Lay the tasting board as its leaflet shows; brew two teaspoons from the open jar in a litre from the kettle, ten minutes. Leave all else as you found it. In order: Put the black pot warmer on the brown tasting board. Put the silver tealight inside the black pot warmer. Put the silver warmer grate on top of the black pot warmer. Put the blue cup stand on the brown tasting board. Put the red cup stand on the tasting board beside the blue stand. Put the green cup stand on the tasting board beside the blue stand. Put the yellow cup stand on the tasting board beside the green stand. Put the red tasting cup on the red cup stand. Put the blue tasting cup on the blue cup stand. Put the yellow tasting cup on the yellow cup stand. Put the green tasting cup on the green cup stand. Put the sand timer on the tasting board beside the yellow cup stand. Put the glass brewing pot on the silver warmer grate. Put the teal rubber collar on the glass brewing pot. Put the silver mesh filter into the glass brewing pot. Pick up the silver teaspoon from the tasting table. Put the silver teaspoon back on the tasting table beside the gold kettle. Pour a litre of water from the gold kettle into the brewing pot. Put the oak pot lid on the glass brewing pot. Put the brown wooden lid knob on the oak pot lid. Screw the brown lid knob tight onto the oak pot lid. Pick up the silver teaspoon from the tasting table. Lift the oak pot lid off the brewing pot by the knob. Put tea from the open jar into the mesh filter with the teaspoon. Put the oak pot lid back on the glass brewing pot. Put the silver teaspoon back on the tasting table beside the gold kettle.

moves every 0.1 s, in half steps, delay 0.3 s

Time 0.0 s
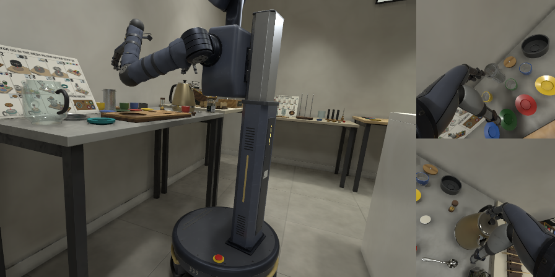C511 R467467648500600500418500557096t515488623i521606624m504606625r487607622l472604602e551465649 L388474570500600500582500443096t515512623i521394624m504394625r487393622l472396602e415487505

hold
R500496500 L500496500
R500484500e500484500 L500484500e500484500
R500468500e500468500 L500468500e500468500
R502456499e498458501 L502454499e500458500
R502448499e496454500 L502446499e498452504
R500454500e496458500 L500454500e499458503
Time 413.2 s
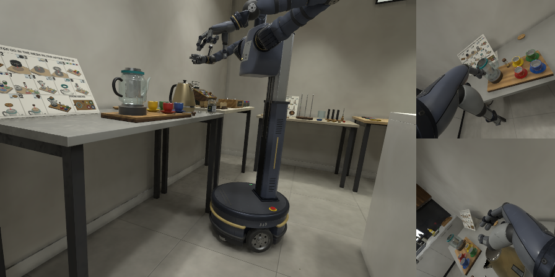C511 R469434696492520402401492507015t515532624i524562626m506562625r490540566l478539560e563392745 L507456503474597503596526488096t515512623i524394624m507394626r490460566l479461560e622395494

B500500546
R501500502 B500500542
B500500537
B500500533
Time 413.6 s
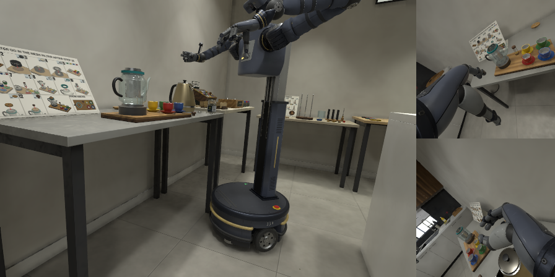C511 R458434676508520402401492490015t515532624i524562626m506562625r490540566l478539560e543392740 L527456493474597499597526504096t515512623i524394624m507394626r490460566l479461560e641395502

B500500528
B500500523
L498500501 B500500518
R499500503 B500500513
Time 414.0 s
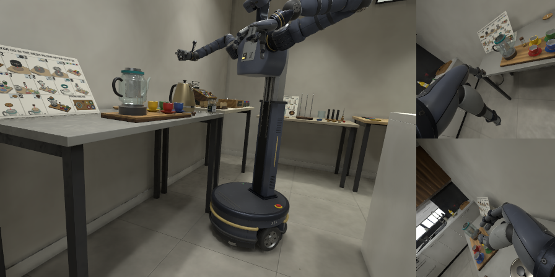C511 R453434663518520404402492480015t515532624i524562626m506562625r490540566l478539560e533391736 L540456488474597496596526514096t515512623i524394624m507394626r490460566l479461560e650395507

L498500501 B500500507
R501500502
hold
hold
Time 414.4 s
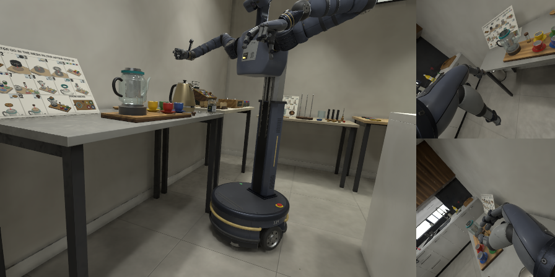C511 R450434655523520405404492475015t515532624i524562626m506562625r490540566l478539560e527391733 L547456485475597495595526519096t515512623i524394624m507394626r490460566l479461560e657395511

hold
R500506500 L500506500
R500518500e500518500 L500518500e500518500
R500534500e500536500 L500534500e500536500
R500546500e498544501 L500546500e499542498
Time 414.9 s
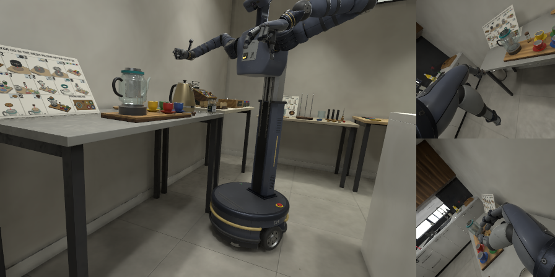C511 R450435655524520405404492474015t515532624i524562626m506562625r490540566l478539560e526391733 L548456485475597495595526519096t515512623i524394624m507394626r490460566l479461560e657395511

R500548500e496542500 L500548500e498538497
R500540500e498538501 L500542500e499536498
R500534500e500536500 L500536500e500536500
R500534500e502536499 L500534500e501536502
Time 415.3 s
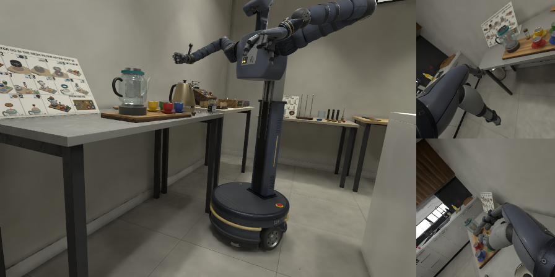C511 R450444655524520405404492474015t515532624i524562626m506562625r490540566l478539560e526400733 L548466485475597495595526519096t515512623i524394624m507394626r490460566l479461560e657403510

R500534500e502536499 L502532499e502540503
R499522498e503530498 L502522499e505536504
Le502518503
hold
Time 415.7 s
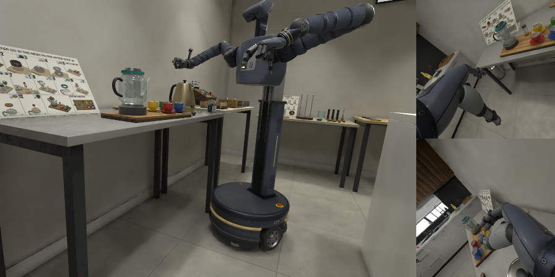C511 R450452655523520405404492475015t515532624i524562626m506562625r490540566l478539560e526408733 L548474485475597495595526519096t515512623i524394624m507394626r490460566l479461560e657412511

hold
hold
R500502500
Rt502500500i500502500
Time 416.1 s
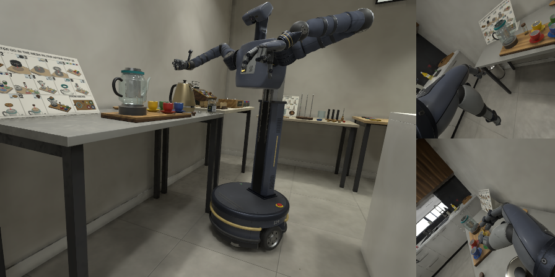C511 R450453655523520405404492475015t515532624i524562626m506562625r490540566l478539560e526410733 L548475485475597495595526519096t515512623i524394624m507394626r490460566l479461560e657414511

Rt523510498i502518502m500510503r500499503
Rt544527487i503549495m500533505r499505528l501499509
Rt547544472i502564482m499563496r494541553l494516537
Rt526554459i500555474m498571480r489586539l482557541
Rt500548461i500532478m498554474r493597502l480579516
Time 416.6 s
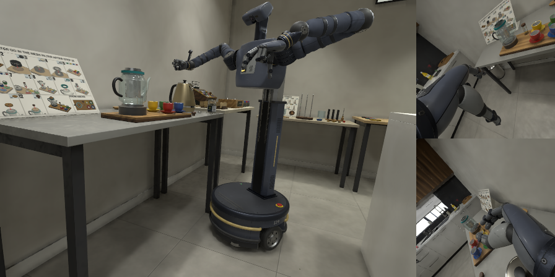C511 R450453655524520405404492475023t539541622i526584627m507575629r491539574l479538562e526410733 L548475485475597495595526519096t515512623i524394624m507394626r490460566l479461560e657414511

R501500502t487531475r498560483l486565489 L498500501
Rt493510491i500503497m499508492r502519488l496526487
Ri499487508m500494504r502500499l500509492
Rt505497501i497464513m500472514r502485508l502497502
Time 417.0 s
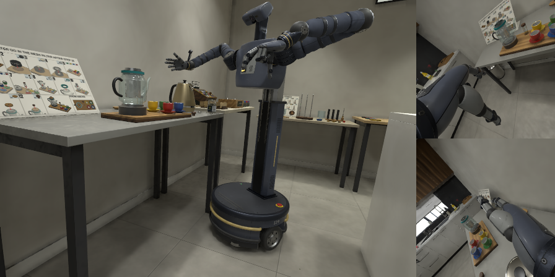C511 R450453655524520405404492474029t562600575i527640601m505649607r481637606l460612595e526410733 L548475485475597495595526519096t515512623i524394624m507394626r490460566l479461560e657414511

Rt502497504i497450505m500449511r503462510l505479509
Rt503495505i498458496m500448500r503452503l507460507 L502500499
Rt501496504i499478494m500466494r503461495l507458498
Rt500498502i500492496r502478491
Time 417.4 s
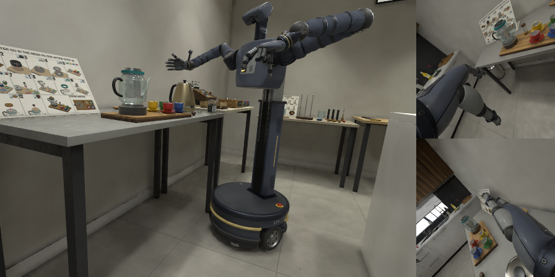C511 R450453655524520405404492475000t563600576i524604613m504620619r484620613l462612594e526410733 L548475485475597495595526519096t515512623i524394624m507394626r490460566l479461560e657414511

Rt501499501i500497498m500494497r501491495l501489495
Rl500497498
R497504502
R489510512
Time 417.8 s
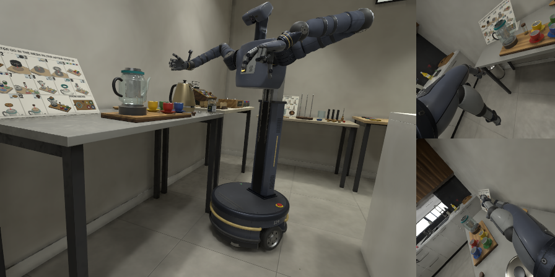C511 R450453655523520405404492475000t564596580i523581606m504586613r487579606l468570592e526410733 L548475485475597495595526519096t515512623i524394624m507394626r490460566l479461560e657414511

R475520525500494500500
R459534540500486500500
R448546552500480500500t500499500
R442554558500480500500
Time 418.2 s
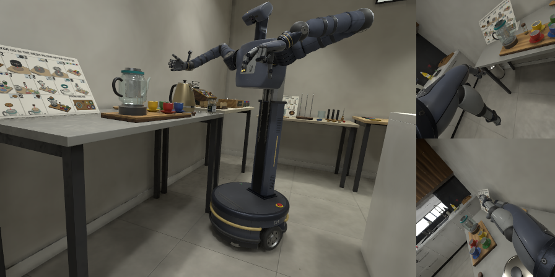C511 R448455658525521405404492473000t565596580i523581605m505584611r487579606l468569591e523412733 L548475485475597495595526519096t515512623i524394624m507394626r490460566l479461560e657414511

R444558557500480500500 L498500501
R449566551500480500500
R457576544500480500500
R463584535500480500500
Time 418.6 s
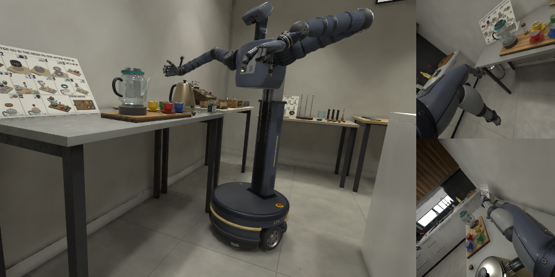C511 R437465669537520409408492461000t564595580i523581605m504584611r487579606l468569591e511419732 L548475485475597495595526519096t515512623i524394624m507394626r490460566l479461560e657414511

R468588527500480500500t500501500
R475590520502480499500
R482578513500482500500
R490556506500488500500 L502500499
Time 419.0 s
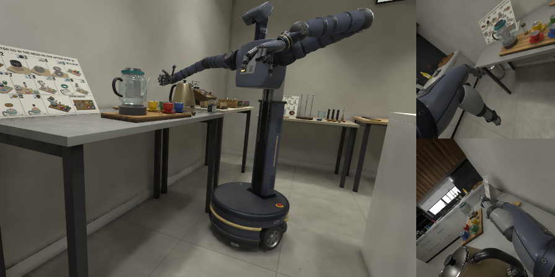C511 R428485679553520417417492445000t565595580i523581605m504584611r487579606l468569591e492445725 L548475485475597495595526519096t515512623i524394624m507394626r490460566l479461560e657414511

R496532500500492500500
R500512500t500499500
R500502500
hold
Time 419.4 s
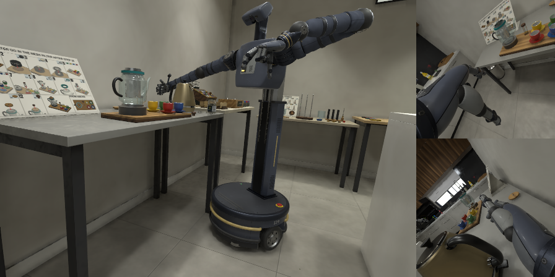C511 R426498681561520423423493437000t565596580i523581605m504584611r487579606l468569591e484461715 L548475485475597495595526519096t515512623i524394624m507394626r490460566l479461560e657414511

hold
R504500495
R511502491501502502500t500501500
R522504486
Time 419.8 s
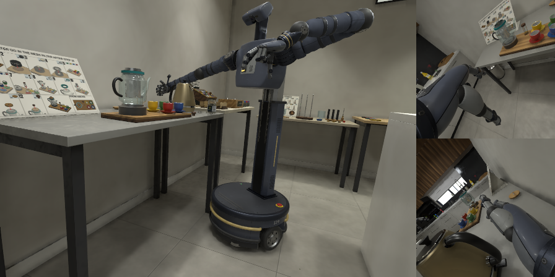C511 R426498681561520423423493437000t565595580i523581605m504584611r487579606l468569591e483462715 L548475485475597495595526519096t515512623i524394624m507394626r490460566l479461560e657414511

R530508481
R536510478
R537508479t500499500
R535508488t501499500 L498500501
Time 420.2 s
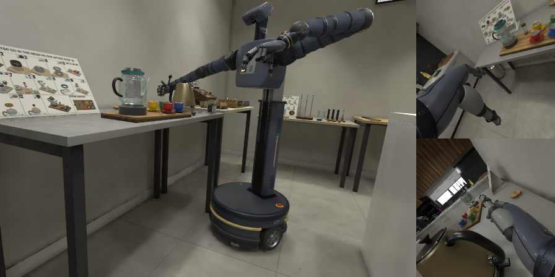C511 R430499678561521423423492437000t565596580i523581605m504584611r487579606l468569591e487458720 L548475485475597495595526519096t515512623i524394624m507394626r490460566l479461560e657414511

R530506495t500499500i500494495m500493495r500494495l501495496
R527506497t499500500 L500500500
R525506498t498501500i500495496m500494496r500494496l501496497
R525504503t497502499i500496498m500495498r500496498l500497498
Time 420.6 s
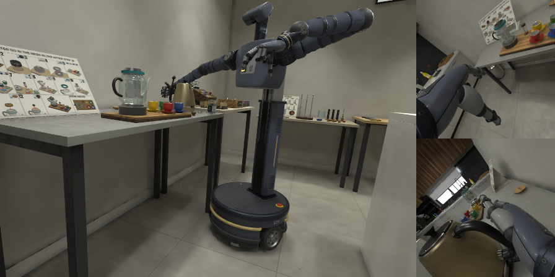C511 R438501674560521423423492437000t565595580i523579604m504582610r487577605l468568590e491452724 L548475485475597495595526519096t515512623i524394624m507394626r490460566l479461560e657414511

R522502505t501500500m500497498r500497498
R515502505t501500500i500497498m500497498r500497498l500498498
R508502502t502499500i500497500m500498500r500497500l501497500
R507502500t501498501
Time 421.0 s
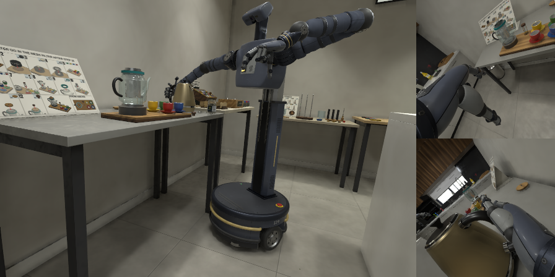C511 R443502675560521423423492437000t563597580i523573599m505575606r487571600l469563587e492449725 L548475485475597495595526519096t515512623i524394624m507394626r490460566l479461560e657414511

hold
R504500500501500502500
Ri499491492m500490492r501491492l500494493
R503500498i499490491m500489490r501490490l501493492
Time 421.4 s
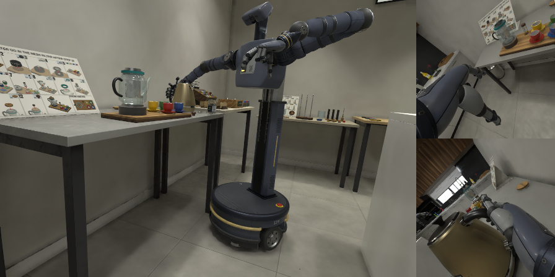C511 R444502675560520423423493437000t563597579i523570599m505573605r487567600l470560586e493447726 L547475485475597495595526519096t515512623i524394624m507394626r490460566l479461560e657414511

Rt501499501i500491490m500490490r500491490l501493491
Ri500493490m500492489r500493489l500501501
Ri500494490m500493489r500494489
Rt501499501i500494490m501493489r500494489
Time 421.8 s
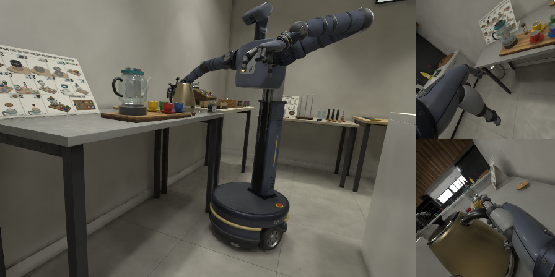C511 R444502675561520423423493437000t563597579i522560590m505562595r488558590l471553579e493447726 L547475485475597495595526519096t515512623i524394624m507394626r490460566l479461560e657414511

Ri500494489m500493488r500494488
Ri500501501m500494488r500494488
Ri500501501m500496492r500497495l500499499
Ri500500499m501500500r501500500
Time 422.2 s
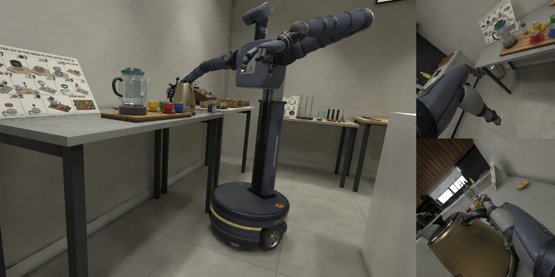C511 R444502675560520423422493437000t563597579i522553579m505554583r488551578l470556582e493447726 L548475485475597495595526519096t515512623i524394624m507394626r490460566l479461560e657414511

R502500499i500500498m500500499r500500499l500498498
Ri500499498m500500498l500498498
Ri500499497l500498498
Rm500500497r500500498l500498497
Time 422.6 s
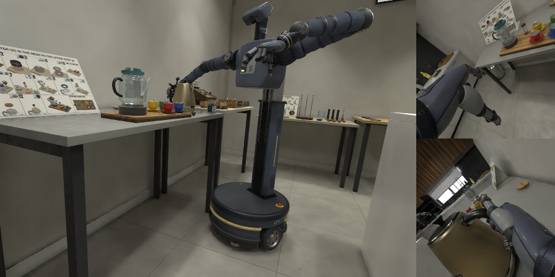C511 R444502675561520423423493437000t564597578i522552578m505549576r488547572l470555581e493447726 L548475485475597495595526519096t515512623i524394624m507394626r490460566l479461560e657414511

Ri500499497m500500497l500498497
Ri500499496m500500496r500500497
hold
Ri500499496m500500496r500500497l500499498
R503498501501500502500m500500496r500500497
R502496499497500502500i500499496
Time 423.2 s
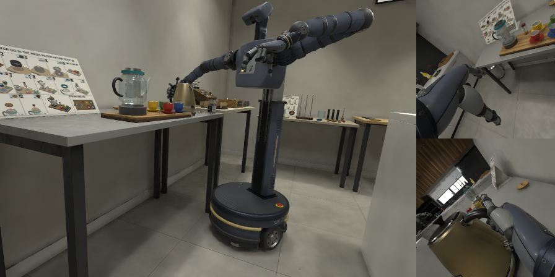C511 R444502675561520423423493437000t564597578i522550575m505548573r488546570l470552578e493448726 L548475485475597495595526519096t515512623i524394624m507394626r490460566l479461560e657414511

R501490497494498502500m500500496r500500497l500499498
R502486496491496501500i500499496m500500496r500500497
R501480494488498500500m500500496r500500497
R498476494488498500500m500500496r500500497l500499498
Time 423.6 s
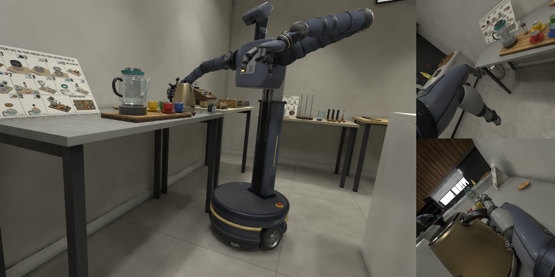C511 R444502675561516423423492437000t563598578i522548573m505547571r488546568l470551576e493449725 L548475485475597495595526519096t515512623i524394624m507394626r490460566l479461560e657414511

R497472495488498500500i501500496m500500496r500500497
R497470495490498499500i501500496m500500496r500500497
R498466497491498496500t496502499i500500496m500500496r500500497l500499498
R496460498491498496500t495503499i500500496r500500497
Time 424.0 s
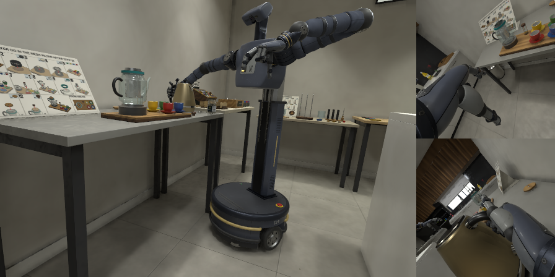C511 R445498673563507422424487437000t564596580i522546571m505546567r488545565l471550573e492451725 L548475485475597495595526519096t515512623i524394624m507394626r490460566l479461560e657414511

R498452497491498496500t494503499m500501496
R501440497490498495500t495502499r500500497l500499498 L506500498
R504438495490498492500i501502493
R504442495491498489500t497501500i501502493m501502495r500501497
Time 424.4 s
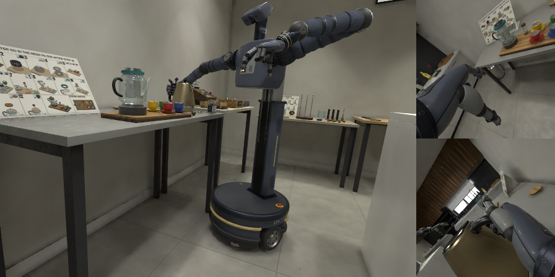C511 R444493673563501423424484437000t560598579i522543573m505544566r488544563l471550572e492450725 L547475485475597495595525519096t515512623i524394624m507394626r490460566l479461560e657414511

R502456496494498490500i501502494m501502496r500501497l500499498
R501470497i501502494m501502496
R503484498499500491500i500502494m500502496r500501497
R503488498m500502496l500499498
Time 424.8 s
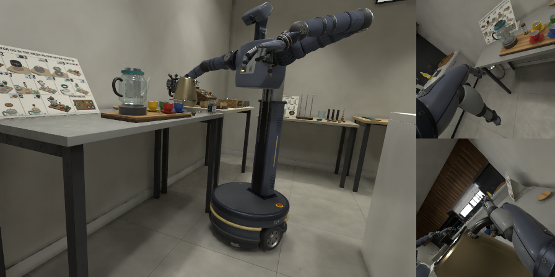C511 R444482672565494424425480437000t556600578i522541569m505542564r488543561l471549570e493446726 L547475485475597495595526519096t515512623i524394624m507394626r490460566l479461560e657414511

Ri501502494m500502495r499501497
Ri501502494
Ri501503494m501502495r500501497l500500498
Ri501503494r500501497
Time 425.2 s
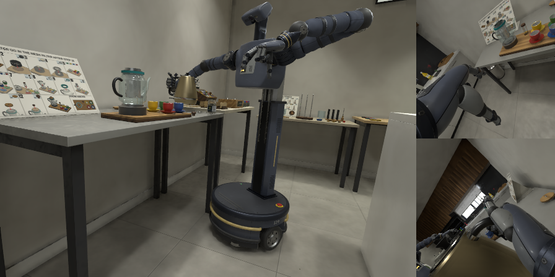C511 R443480672565493424425479437000t555600578i521539567m505541562r488542558l470547567e493445726 L547475485475597495595526519096t515512623i524394624m507394626r490460566l479461560e657414511

R506492498i501503494m501503495
R508490497505500490500i501503494r500501497l500500498
Rm500503496
R507490496508500490500m500503495r500501497
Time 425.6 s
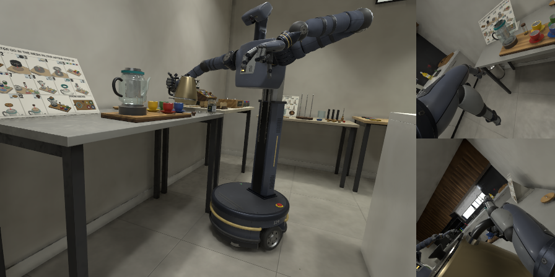C511 R444480672565492424425479438000t555600578i521536563m505539559r488541556l470547565e493446726 L547475486475597495595526519096t515512623i524394624m507394626r490460566l479461560e657414511

R505490497508500490500l500500499
R503490498507500489500r500501497l500500499
R501488494508502490500l500500499
R498482489507504493500r500501497l500500499 L503500498
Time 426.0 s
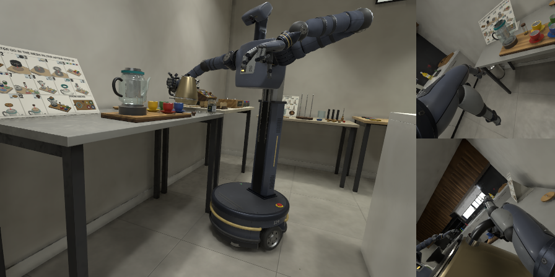C511 R444480672565492424425480438000t555600578i521535562m504538557r488540555l470548564e493445726 L547475485475597495595526519096t515512623i524394624m507394626r490460566l479461560e657414511

R491470475507506493500l500500499
R482456457509510492500m501504497l500500499
R476448444510514494500r500501497l500500499
R476444439510516496500l500500499
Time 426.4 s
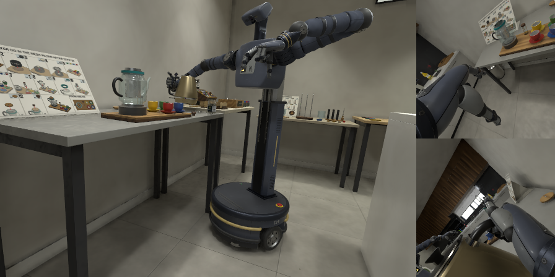C511 R443479671563492423423480439000t555600578i521535561m504538556r488539554l470548563e494444726 L547475486475597495595526519096t515512623i524394624m507394626r490460566l479461560e657414511

R476444439508516495500l500500499
R474444441508516495500l500500499
R472444440508518495500
R472446440508518495500l500500499
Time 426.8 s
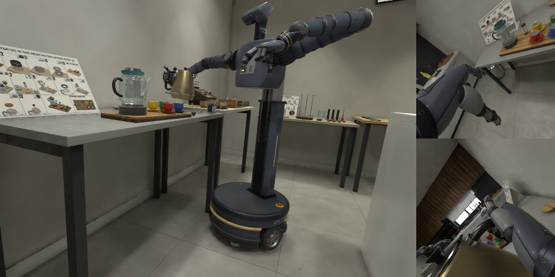C511 R437470658556495417418480446000t555600578i521535561m504538556r488539553l470548562e495440727 L547475485475597495595526519096t515512623i524394624m507394626r490460566l479461560e657414511

R472450437508518495500
R472454433508518495500l500500499
R472456433507518496500
R470458434507518496500l500500499
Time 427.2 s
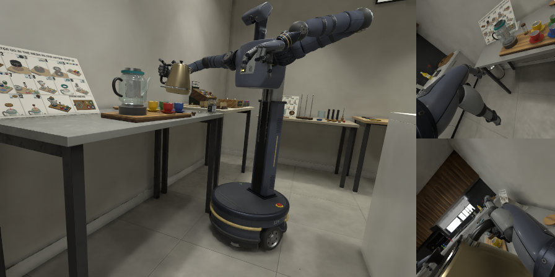C511 R429460643544499410412479457000t555600578i521535561m504538556r488539553l470548561e495439727 L547475485475597495595526519096t515512623i524394624m507394626r490460566l479461560e657414511

R469462432507520496500
R470466427507522496500
R470470427507522496500l500500499e471532476
R471472428505522497500e467532471
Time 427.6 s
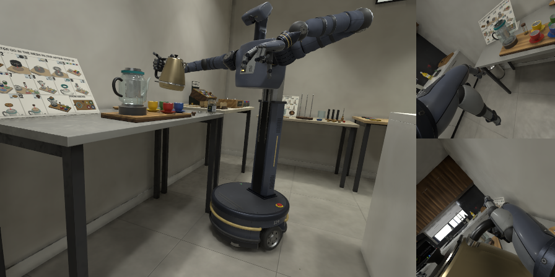C511 R422454630534502406409477467000t555600578i521535561m504538556r488539553l470547561e493443726 L547475485475597495595526519096t515512623i524394624m507394626r490460566l479461560e657414511

R471476428505522497500e463530464
R473480427507520496500e462534458
R473482427505520497500e460536452
R473484427503520498500e463538448
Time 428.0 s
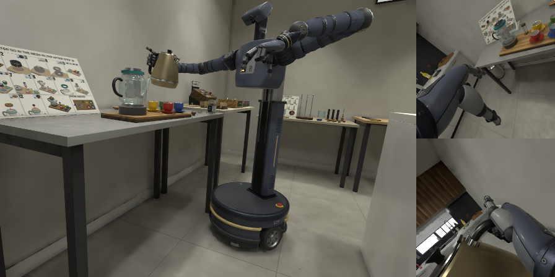C511 R412450612517505402405474482000t555600578i521535561m504538556r488539553l470547561e484454718 L547475485475597495595525519096t515512623i524394624m507394626r490460566l479461560e657414511

R475484426503520498500e460536440
R470480422503522498500e460536428 Le500500500
R472480421506522494500l500500499e463540422
R467482410512524493500e460546402
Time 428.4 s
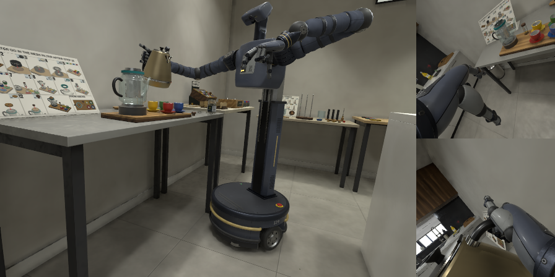C511 R404450597503507400405469495000t555600578i521535561m504538556r488539553l470547560e477466706 L547475485475597495595526519096t515512623i524394624m507394626r490460566l479461560e657413511

R467486388515522493500e458548380
R471490383512520493500r500501497e463546370
R473484404505520497500l500500498e478534386
R471476424502520499500e487522393 L506500498
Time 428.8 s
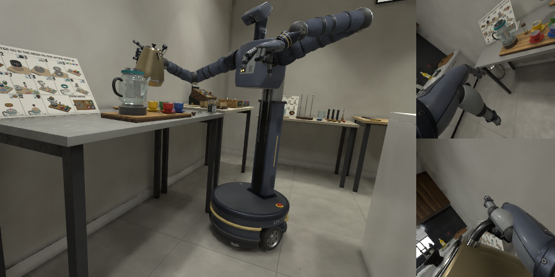C511 R396448587489508401406467508000t555600578i521535560m504538556r488539552l470547560e473472696 L547475486475597495595526519096t515512623i524394624m507394626r490460566l479461560e657414511

R472476430501520497500e493514391
R475472433499520498500e499508390
R475474431500520500500e503500389 L507498503
R475476426502518499500e510492388
